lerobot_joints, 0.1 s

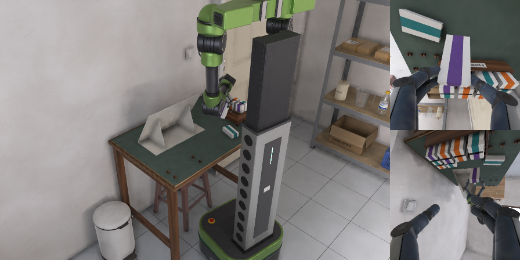R joints 60 10 90 -102 95 -20, 431 -435 1147, 27 84 -47, -96 19 -22, 57, tips 0 -38 146, 12 37 147, -12 37 147. L joints -53 1 93 -32 -61 -105, 401 -150 981, 8 -31 -95, 99 14 3, 49, tips 0 32 144, 12 -34 147, -12 -34 146. Torso joints 837. Base. Camera -1218 1221 2168, 68 -48 -55, -57 -82 0
{"right_j1.pos": 60.2, "right_j2.pos": 10.1, "right_j3.pos": 89.6, "right_j4.pos": -102.0, "right_j5.pos": 94.8, "right_j6.pos": -19.7, "right_grip.pos": 45, "right_thumb_x.pos": 0.0, "right_thumb_y.pos": -37.5, "right_thumb_z.pos": 145.7, "right_index_x.pos": 11.5, "right_index_y.pos": 36.8, "right_index_z.pos": 146.6, "right_middle_x.pos": -11.5, "right_middle_y.pos": 36.7, "right_middle_z.pos": 146.7, "left_j1.pos": -53.1, "left_j2.pos": 1.0, "left_j3.pos": 93.2, "left_j4.pos": -32.3, "left_j5.pos": -61.4, "left_j6.pos": -104.9, "left_grip.pos": 39, "left_thumb_x.pos": 0.0, "left_thumb_y.pos": 32.1, "left_thumb_z.pos": 144.4, "left_index_x.pos": 11.5, "left_index_y.pos": -33.6, "left_index_z.pos": 146.6, "left_middle_x.pos": -11.5, "left_middle_y.pos": -33.7, "left_middle_z.pos": 146.4, "t1.pos": 836.6, "forward.pos": 0.0, "left.pos": 0.0, "turn_left.pos": 0.0}

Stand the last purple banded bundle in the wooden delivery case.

{"right_j1.pos": 60.2, "right_j2.pos": 10.1, "right_j3.pos": 89.7, "right_j4.pos": -102.0, "right_j5.pos": 94.8, "right_j6.pos": -19.7, "right_grip.pos": 45, "right_thumb_x.pos": 0.0, "right_thumb_y.pos": -37.4, "right_thumb_z.pos": 145.8, "right_index_x.pos": 11.5, "right_index_y.pos": 37.1, "right_index_z.pos": 146.6, "right_middle_x.pos": -11.5, "right_middle_y.pos": 37.1, "right_middle_z.pos": 146.7, "left_j1.pos": -49.1, "left_j2.pos": 4.1, "left_j3.pos": 86.9, "left_j4.pos": -27.8, "left_j5.pos": -43.3, "left_j6.pos": -97.1, "left_grip.pos": 27, "left_thumb_x.pos": 0.0, "left_thumb_y.pos": 4.9, "left_thumb_z.pos": 135.6, "left_index_x.pos": 11.5, "left_index_y.pos": -9.8, "left_index_z.pos": 140.7, "left_middle_x.pos": -11.5, "left_middle_y.pos": -10.0, "left_middle_z.pos": 140.5, "t1.pos": 836.6, "forward.pos": 0.0, "left.pos": -0.1, "turn_left.pos": 0.0}
